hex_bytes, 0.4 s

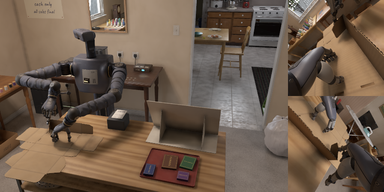R -646 875 1504, -16 99 -3, -8 -5 -100, 71, tips 15 -12 123, 16 105 124, 7 43 75, -10 40 67, -21 39 59. L -528 928 1341, -1 100 -2, 98 0 -17, 64, tips 14 -7 125, 22 -87 126, 3 -86 125, -12 -86 122, -28 -88 109. Base. Camera 945, -1 43 90, 100 3 0

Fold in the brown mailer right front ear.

80080080080080080042C8008008008008008008008008008008008008008008008008008008008008007BC80D7FD8007FE8157FE800800800800800800800800800800800800
